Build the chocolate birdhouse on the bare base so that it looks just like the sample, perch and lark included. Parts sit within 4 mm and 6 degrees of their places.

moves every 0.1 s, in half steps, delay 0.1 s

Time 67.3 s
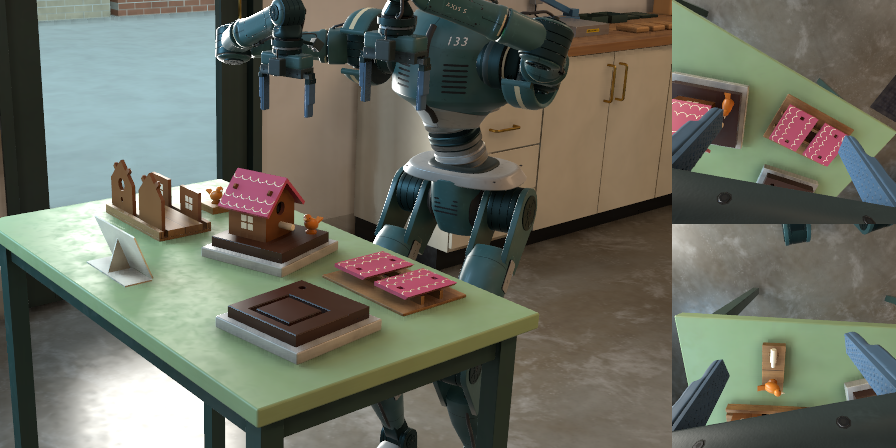C519 R475624804500600500582500443110e440596865 L528601718500600500582500443110e598572726

hold
B502501496
B507503487
B514505474
B522507460
B528509448
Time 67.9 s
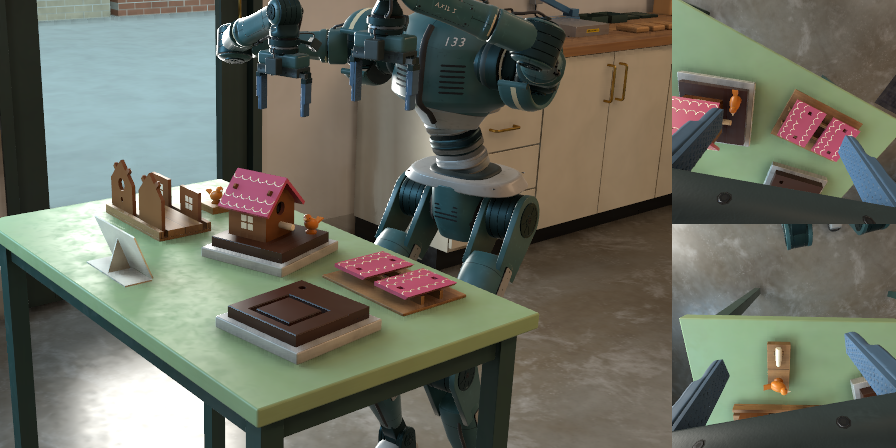C519 R471624806500600500578500437110e440596869 L518601716500600500578500438110e589572719

B533511438
B537512430
B541513425
B542513422
B542513421
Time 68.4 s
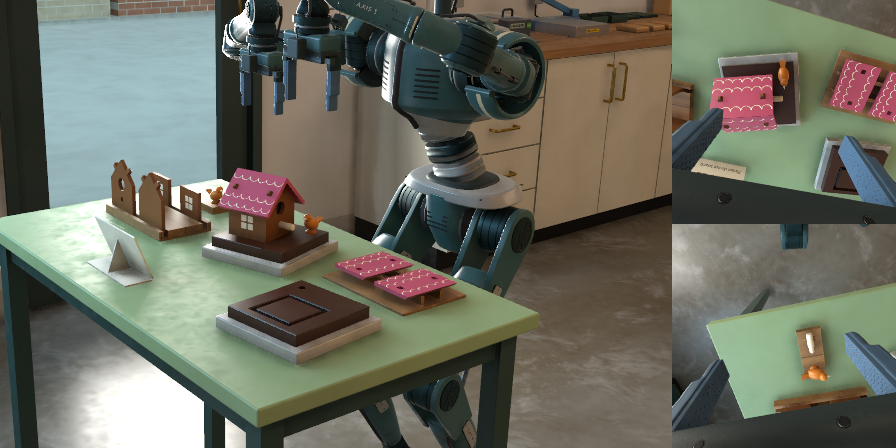C519 R459624812500600500562500422110e443596879 L486601714500600500562500422110e560572703

B541513423
B539512428
B535511435
B530510444
B524508455
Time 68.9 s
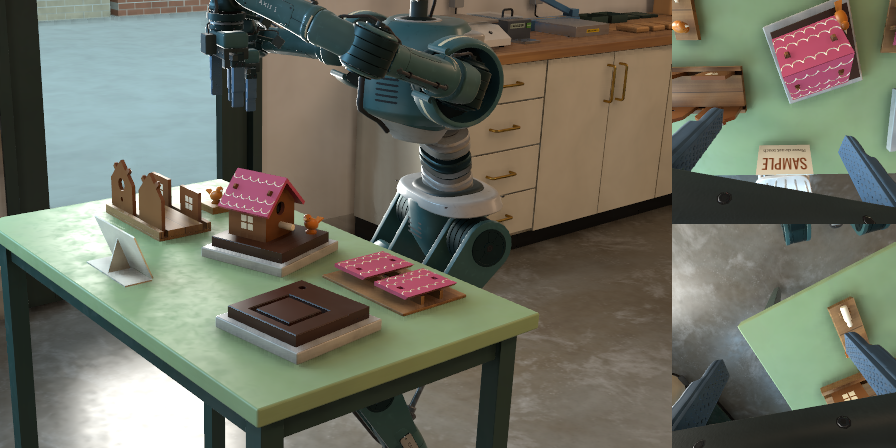C519 R447625823500600500538500408110e451596893 L445601722500600500538500408110e509572690

B517506467
B510504481
hold
hold
hold
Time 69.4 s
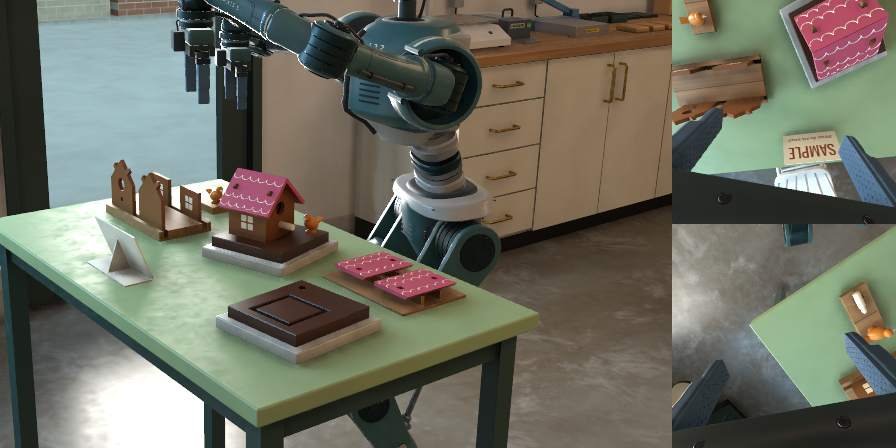C519 R445625826500600500532500405110e453596896 L436601725500600500532500405110e497571690

hold
hold
hold
hold
R485496509499504506500e508490510 L501510512500508500460e502494501
R470492517499508513500e519482522 L500522524500516500460e500492504
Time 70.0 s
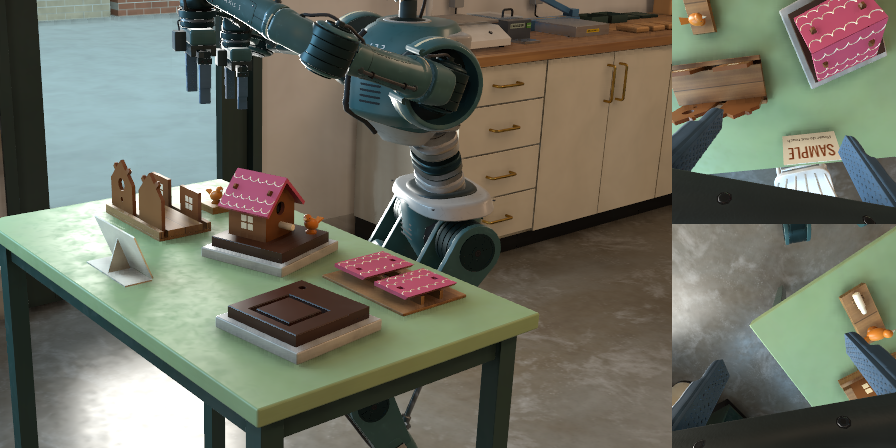C519 R444624826499600500531500405110e454596896 L437602726500600500531500405110e498571690

R452488528495514520500e525484531 L499534539500524500460e492502507
R438484533495518526500 L501544551500532500500e484514510
R429480540495520531500 L502552558500538500500e478520514
R428480542495522531500 L502554563500538500460
R431480541495522531500 L502554563500538500460
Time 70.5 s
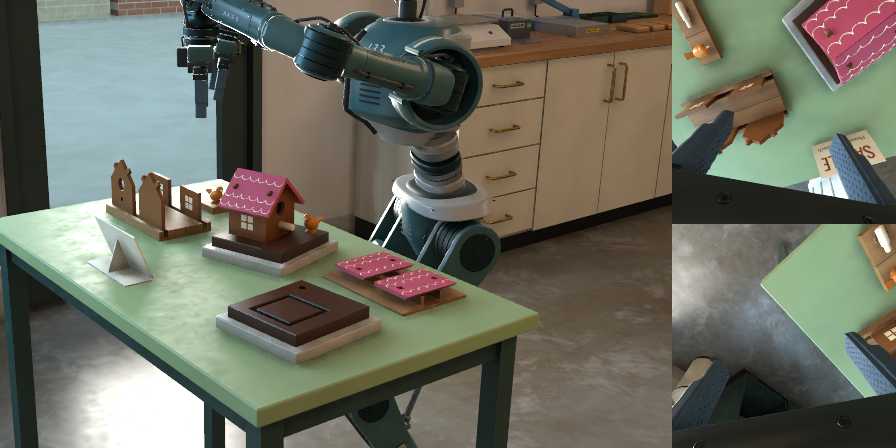C519 R428620835476597498516501401110e461593904 L437613739500600500502500400082e494574693

R435482536496520529500 L502554563500540500460
R449486529496514522500 L501554560502540501500
R466490522497510516500 L501554560500538500500
R481492513498506510500 L501556560500538500500
R489496506499504506500 L501556560500538500500
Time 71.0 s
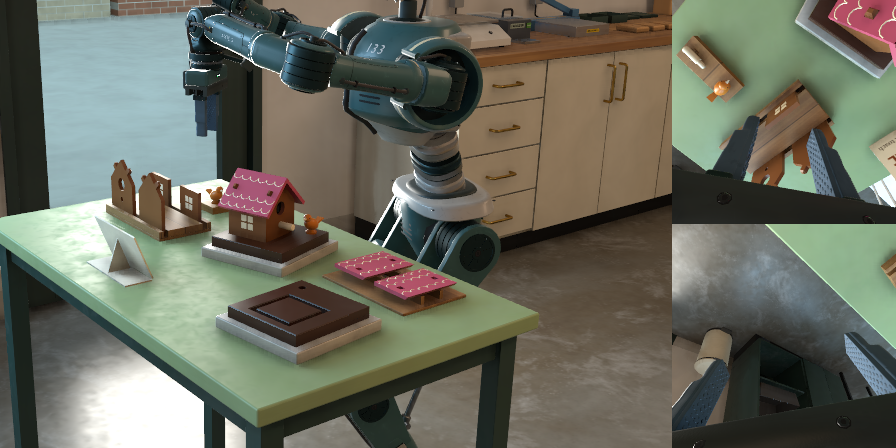C519 R417617842459591499503500400110e465594908 L437627755500600499468499405042e487581699

L501556560500538500500e476522533
L501556560500540500500e477520536
R500500500 L500558562500540500500
L500562562503538499500
L500566557502536501500e481544537
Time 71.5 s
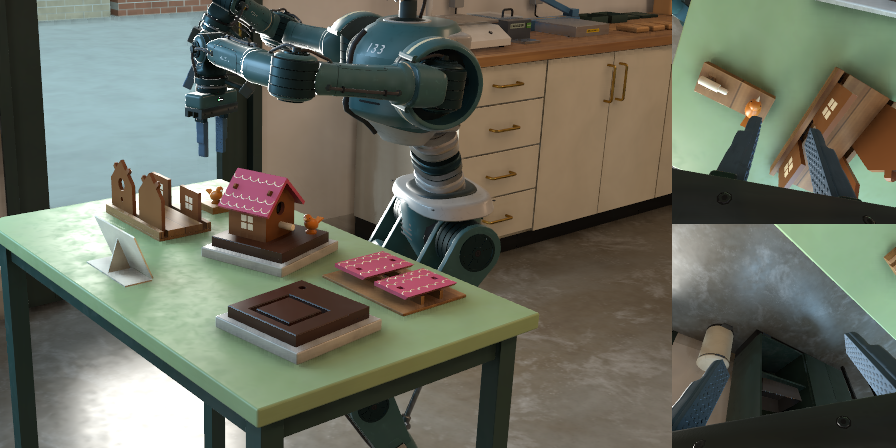C519 R416616843458591499503500400110e465594908 L438643771500600500437500423042e481588709

Re502498501 L502568552500534500500e481546537
L501558540500526500500
L501542527500516500500
L501530512500508500500
L500516504
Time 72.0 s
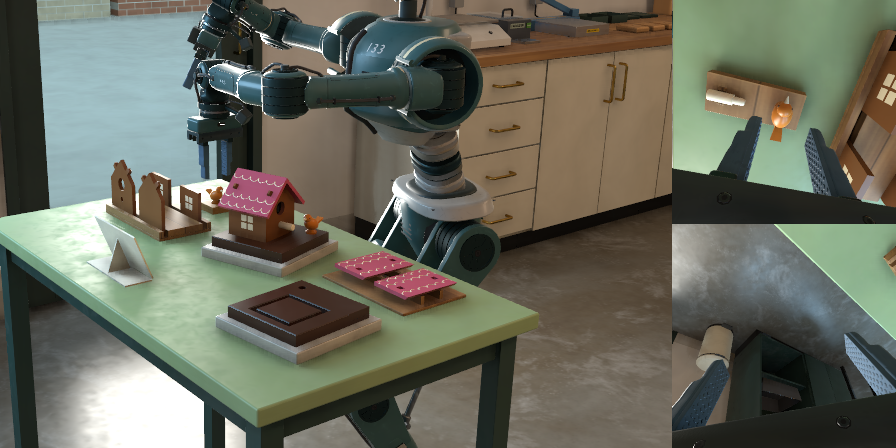C519 R416616843458591499503500400110e465593908 L438656780500600500422500437042e478597717

hold
L500502500
hold
hold
L500518500
L499538502501500503500
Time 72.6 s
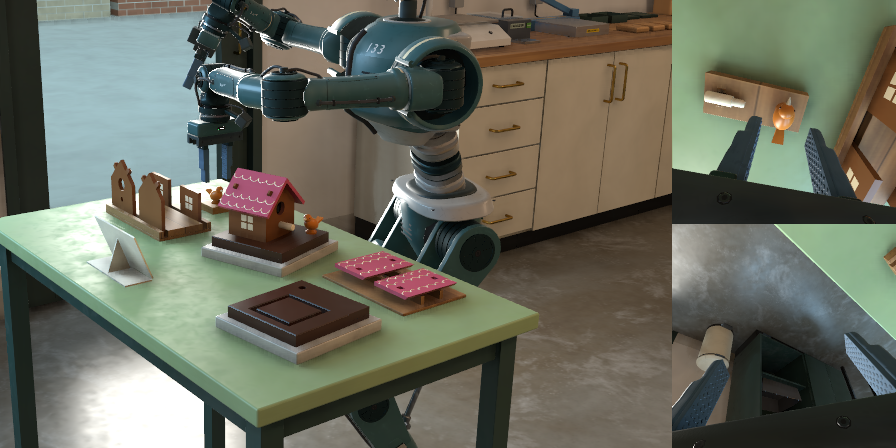C519 R416616843458591499503500400110e465593908 L438658780500600500422500437042e478598717

L499546502
L500542500
L500530500
L500518500
L500508500
